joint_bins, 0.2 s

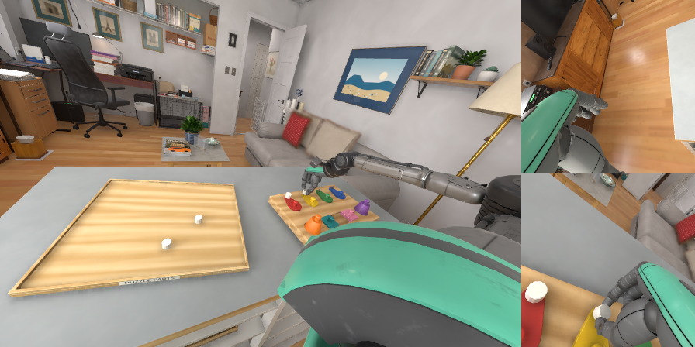R joints 79 128 -82 98 99 -38 10, 304 -709 61, 1 0 -100, 80 -61 1, 6, tips 15 33 124, 15 62 125, 6 45 63, -10 43 57, -22 42 52. L joints 126 55 -53 109 89 -116 51, 447 220 386, 0 0 -100, -100 0 0, 96, tips 15 12 123, 21 -106 124, 4 -106 125, -13 -107 122, -28 -104 102. Torso joints 151. Base. Head -55 20. Camera 178 -76 415, 43 -77 -47, -79 -57 21

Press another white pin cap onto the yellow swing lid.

128 126 125 127 128 131 128 0 128 128 128 128 128 128 128 128 128 128 128 128 128 128 127 128 127 128 128 128 128 128 255 128 128 128 128 128 128 128 128 128 128 128 128 128 128 128 128 128 128 128 128 128
